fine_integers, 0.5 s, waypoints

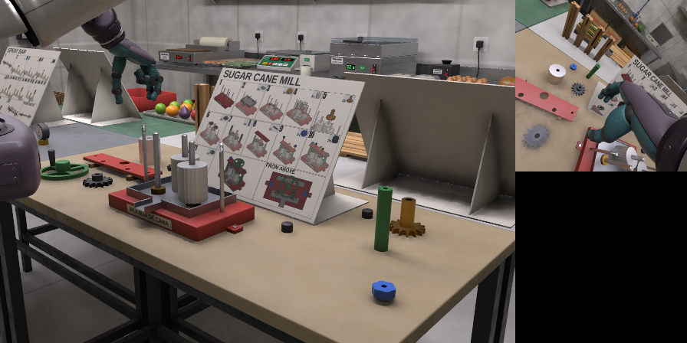R 449 345 212, 0 -1 -100, 98 18 0, 69, tips 15 5 124, 24 88 126, 6 88 125, -10 41 65, -21 40 59. Base. Camera 2 -838 391, 53 80 -28, 83 -55 1
44945,34492,21185,20088,24065,-30,6867,1491,476,12442,2407,8849,12560,640,8838,12495,-961,4070,6532,-2115,3959,5907,0,0,0

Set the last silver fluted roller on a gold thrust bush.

53261,49749,12795,15156,27477,-9,7209,1491,376,12442,2407,9049,12560,641,9038,12495,-963,4070,6547,-2093,3962,5911,0,-4,0
